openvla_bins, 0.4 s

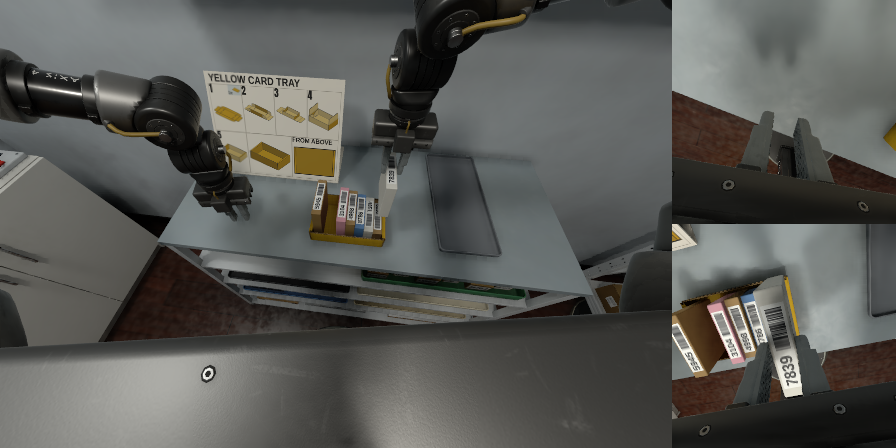R 125 -127 501, 0 53 85, 99 10 -6, 24. L -252 -22 589, 0 53 85, 100 -7 4, 22. Base. Head -3 58. Camera 585, 0 -53 -85

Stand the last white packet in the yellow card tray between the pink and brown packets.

77 131 127 128 128 128 43 128 128 128 128 128 128 50 128 128 128 128 128
